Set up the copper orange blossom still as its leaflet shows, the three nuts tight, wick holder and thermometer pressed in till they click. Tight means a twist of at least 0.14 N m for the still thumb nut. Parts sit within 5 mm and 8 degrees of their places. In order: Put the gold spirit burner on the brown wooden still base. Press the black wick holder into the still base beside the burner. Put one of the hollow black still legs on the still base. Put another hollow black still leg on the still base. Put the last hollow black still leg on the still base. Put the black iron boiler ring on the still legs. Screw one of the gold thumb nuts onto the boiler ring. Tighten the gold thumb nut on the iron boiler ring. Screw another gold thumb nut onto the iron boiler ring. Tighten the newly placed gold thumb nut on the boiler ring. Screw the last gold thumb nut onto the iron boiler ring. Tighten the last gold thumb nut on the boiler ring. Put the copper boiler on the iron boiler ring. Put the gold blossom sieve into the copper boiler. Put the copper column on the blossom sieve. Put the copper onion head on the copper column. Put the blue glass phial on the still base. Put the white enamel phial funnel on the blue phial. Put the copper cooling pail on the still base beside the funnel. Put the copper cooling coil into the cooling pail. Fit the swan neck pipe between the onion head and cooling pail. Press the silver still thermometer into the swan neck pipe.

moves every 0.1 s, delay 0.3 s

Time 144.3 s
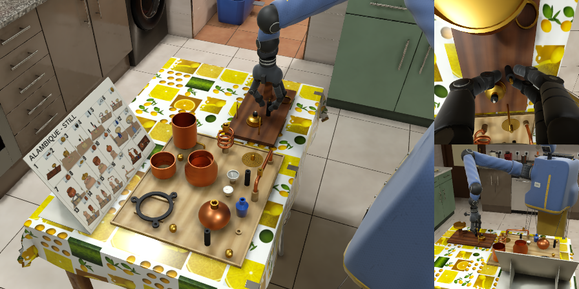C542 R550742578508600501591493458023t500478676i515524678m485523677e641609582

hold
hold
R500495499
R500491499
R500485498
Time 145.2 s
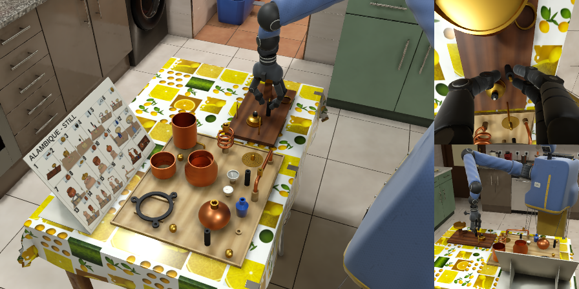C542 R550739578508600501591493458023t500477676i515523678m485523678e642608582

R498467496
R497473492
R495479487
R491486476500501500500
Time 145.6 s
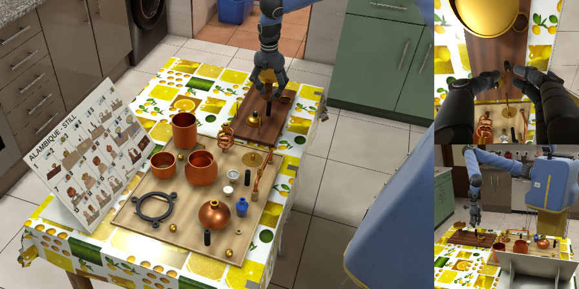C542 R550726578508600501591494458023t500477676i515523678m485523678e645600579

R486491465
R484496456500501501500e480496495
R483498452
R483498451
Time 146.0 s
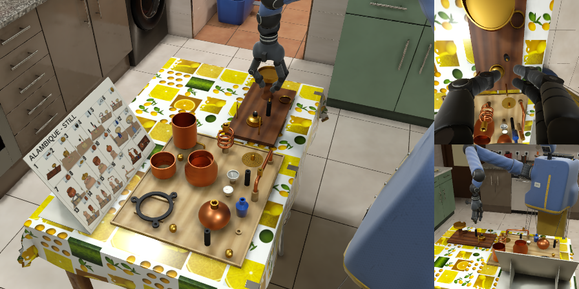C542 R548717572507600501590494458023t500477676i515523678m485523678e644595577

R482499450499501501500
R482499451e474501492
R482499451e471499490
R481498450499501501500e470500490
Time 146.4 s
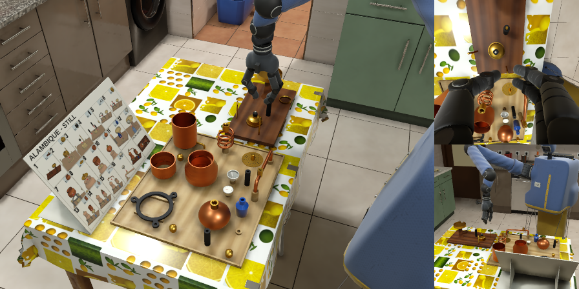C542 R540716551507600502590495457023t500477676i515523678m485523678e634593574

R482499449e469501489
R483499449500501501500e468502488
R482499449e467502486
R482499450499501501500e468502485
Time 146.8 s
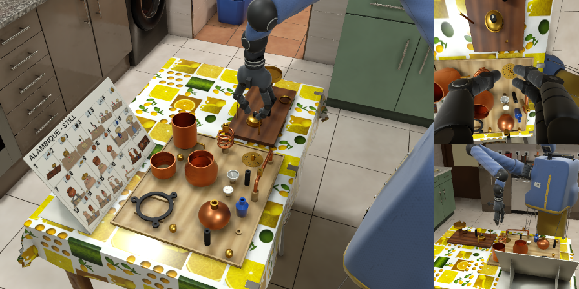C542 R532716530506600501589495456023t500477676i515523678m485523678e621592570

R482499450e468503484
R481498451499501501500e467502482
R480498450e467502480
R481498451e467503479
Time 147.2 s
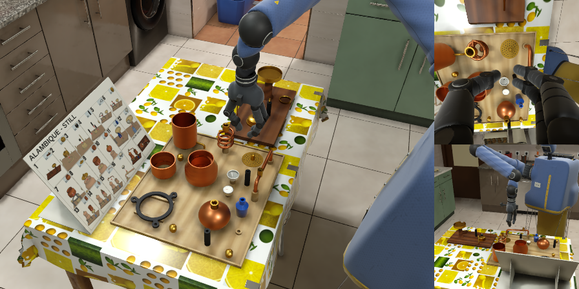C542 R524716508505600501589496454023t500477676i515523678m485523678e605592562

R482499450499501501500e467504478
R482499450500501502500
R482499452
R481498451499501501500
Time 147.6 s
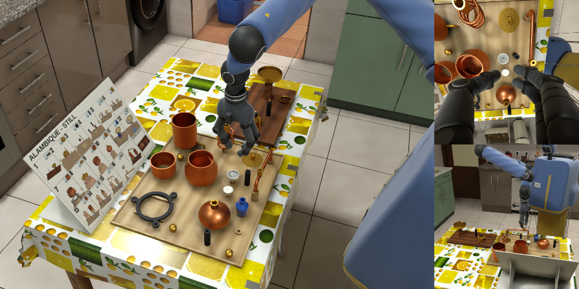C542 R515715486504600501588497453023t500477676i515523678m485523678e589592552

R482497450499501501500
R482498451e471502469
R482500452500501501500e472502467
R484502455e474505471
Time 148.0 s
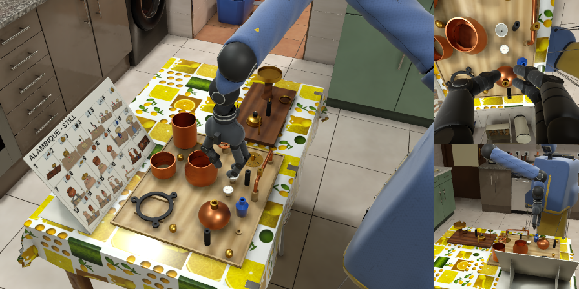C542 R508715467502600501588498452023t500477676i515523678m485523678e574593540

R486504459499500502500e477508474
R488508469
R493512479500501501500
R495514486
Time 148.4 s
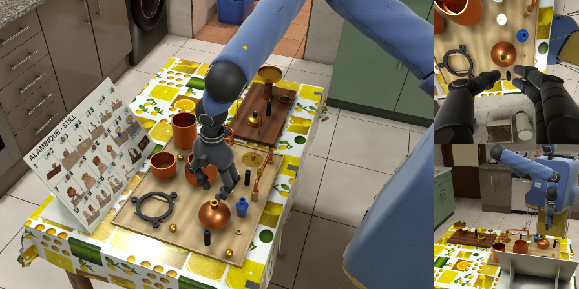C542 R499716444502600500587499451023t500477676i515523678m485523678e561593524

R497516490
R499519493
R499520496
R500521497
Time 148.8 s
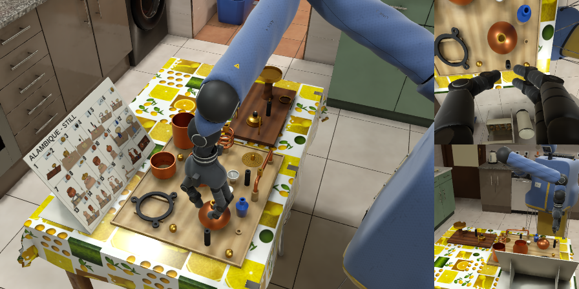C542 R494721433500600500587500450023t500477676i515523678m485523678e553598516

R501519498
R501514499
R501508500
R500503500
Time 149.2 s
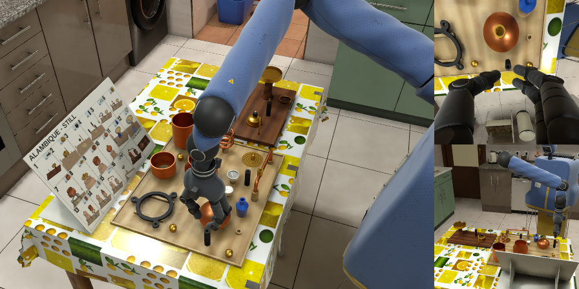C542 R494730431500600500587500450023t500477676i515523678m485523678e550604515

hold
R501499499
hold
hold
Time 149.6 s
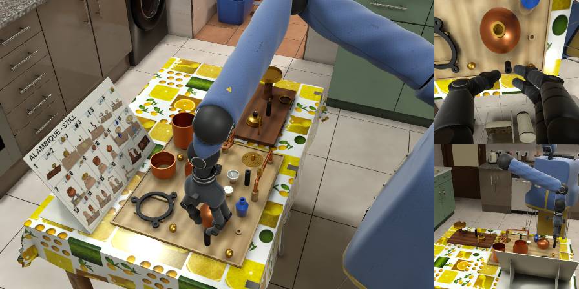C542 R494735431500600500587500450023t500477676i515523678m485523678e548607515

hold
hold
R501500500
hold
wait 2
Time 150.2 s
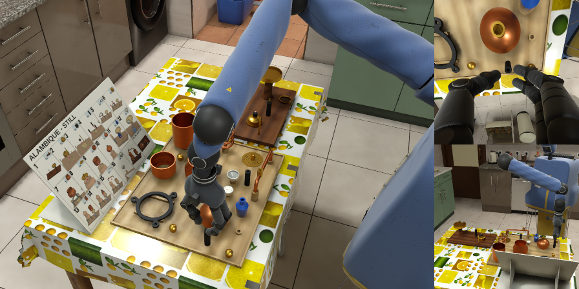C542 R494735431500600500587500450023t500477676i515523678m485523678e549607515

R501502499e500500500
R501506499
R500509499
R500510499
R500510499
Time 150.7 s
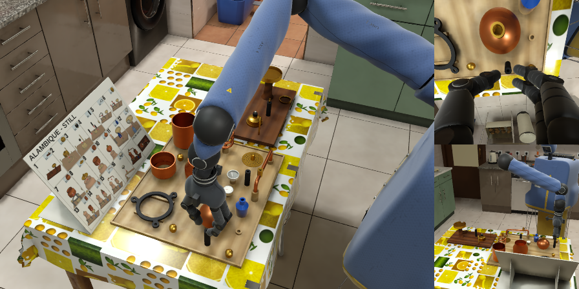C542 R494736432500600500587500450023t500477676i515523678m485523678e549607515

R500510500
R500510500
R501509500
R501507500
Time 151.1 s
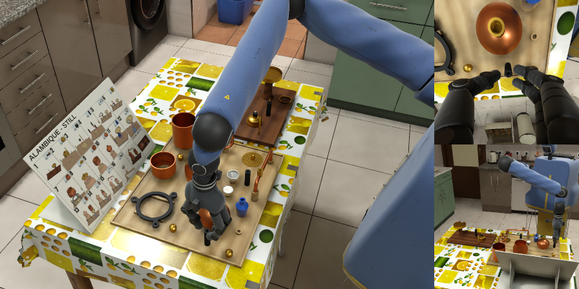C542 R494741431500600500587500450023t500477676i515523678m485523678e547610515

R500506499
R500503498
hold
hold
